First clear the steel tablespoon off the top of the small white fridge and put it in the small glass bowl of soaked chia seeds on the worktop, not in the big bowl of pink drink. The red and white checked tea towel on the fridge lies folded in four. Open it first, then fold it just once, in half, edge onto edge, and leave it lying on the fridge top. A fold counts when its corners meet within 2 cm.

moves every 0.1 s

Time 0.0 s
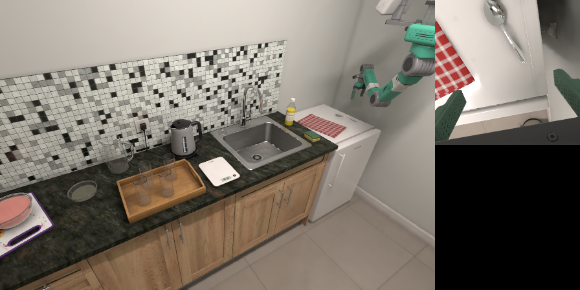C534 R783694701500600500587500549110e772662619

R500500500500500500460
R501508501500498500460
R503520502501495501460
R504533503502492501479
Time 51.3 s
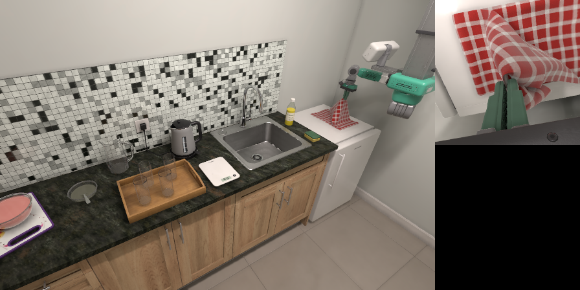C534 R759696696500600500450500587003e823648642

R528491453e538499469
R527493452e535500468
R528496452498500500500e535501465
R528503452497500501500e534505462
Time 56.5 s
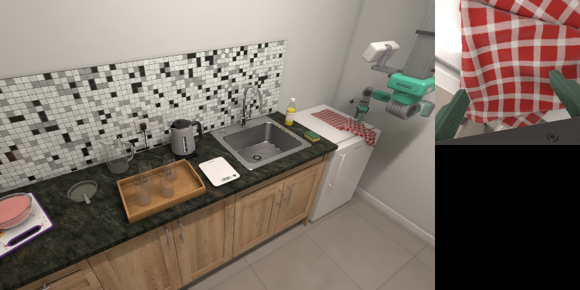C534 R776728667493600493530509595100e846675613

R480498535502520498500
R480499535502519498500
R481499535501519498500e477496530
R481499535501520497500e476494530
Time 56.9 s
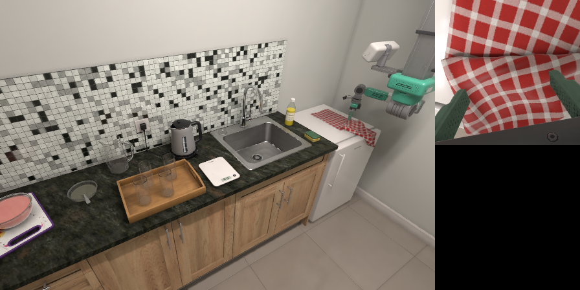C534 R768728682495600496555506583100e837675625

R481498536501520497500e475495528
R480498536501520498500e473496527
R481498534501519498500
R483498533502519497500
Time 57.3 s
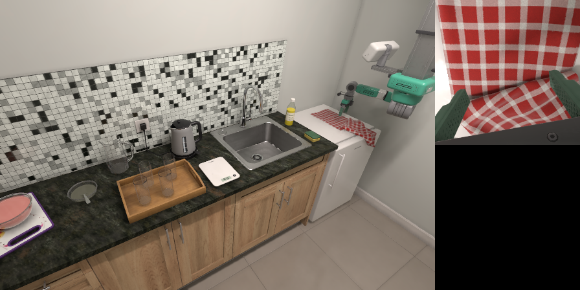C534 R760727696497600498576503565100e826673637

R485498529502516498500
R488499523501512498500
R492500516501509499500
R494499511501506499500
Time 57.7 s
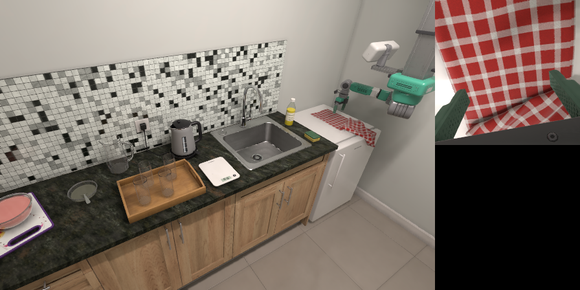C534 R756727704500600499586501551100e817672643

R497500506500504500500
hold
R500500500
hold
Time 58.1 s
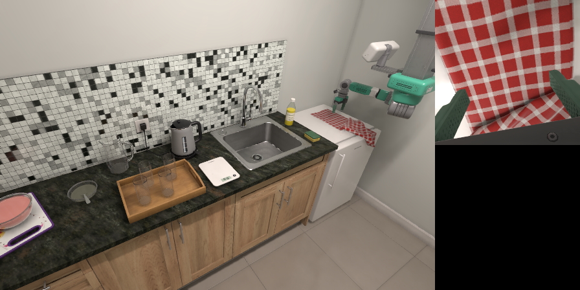C534 R755727705500600499587501549100e816672644

hold
R494508511501500500510
R488517522501501500500e478502512
R483524530500502500500e468503516
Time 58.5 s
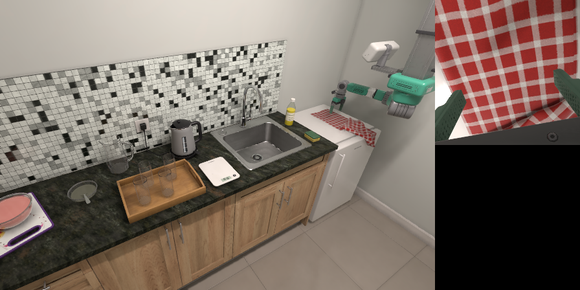C534 R752731711500600499587501548110e812673646

R484526531e465504515
R488528523
R492528514501501500500
R497527506
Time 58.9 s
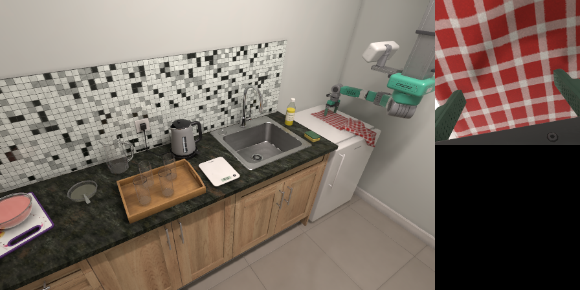C534 R748742719500600499588501547110e800675651

R499523502
R500514501
hold
hold
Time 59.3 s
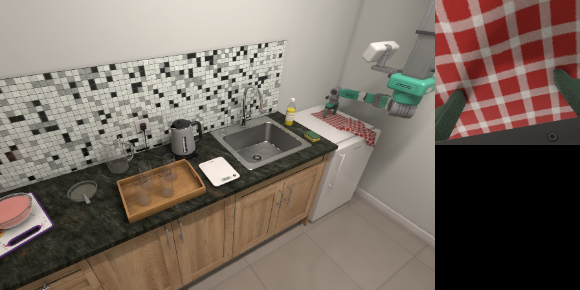C534 R748746720500600500588500547110e799678650

hold
hold
R500503500
R505503491
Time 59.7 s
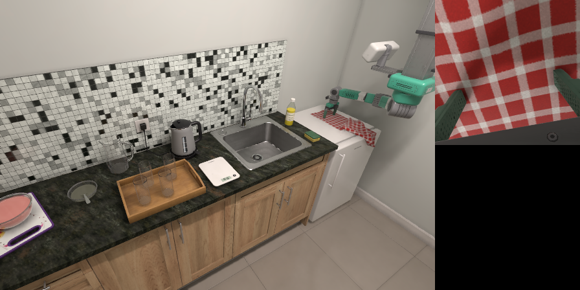C534 R748746720500600500588500547110e799678650

R515503474
R524503460499499500500
R526503454
R525503454
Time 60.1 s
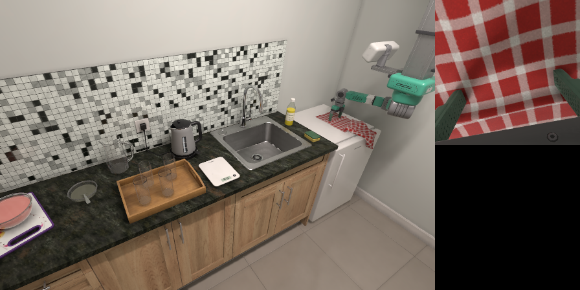C534 R756746705500600500588500548110e813682643

R525503454
R526503454499499500500
R526503455
R526503454
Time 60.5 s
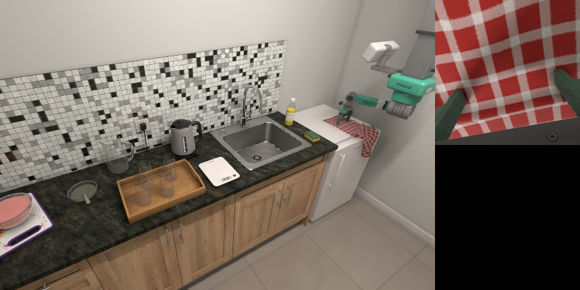C534 R766746688500600501588500548110e828687630

R526503454
R526503454
R526503454498499500500
R525503454
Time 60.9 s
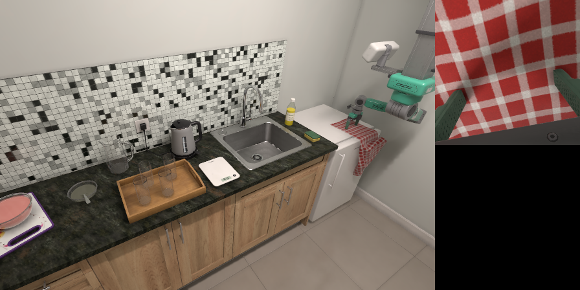C534 R776746671500600500587500549110e839689614

R525503454
R520503462499500500500
R511503479
hold
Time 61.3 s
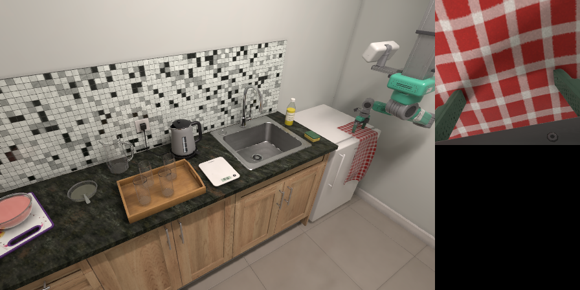C534 R782746659500600500587500549110e846690601

hold
hold
hold
hold
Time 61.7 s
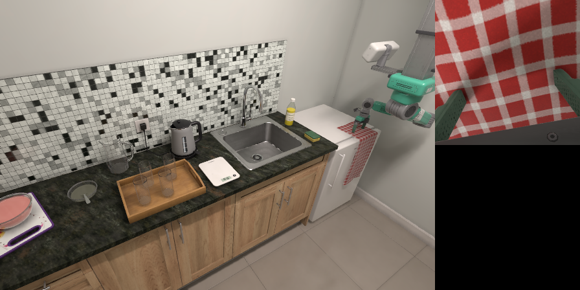C534 R782746659500600500587500549110e846690601

hold
hold
hold
hold
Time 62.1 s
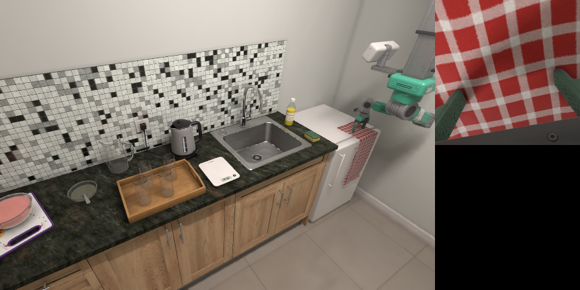C534 R782746659500600500587500549110e846690601

hold
hold
hold
hold
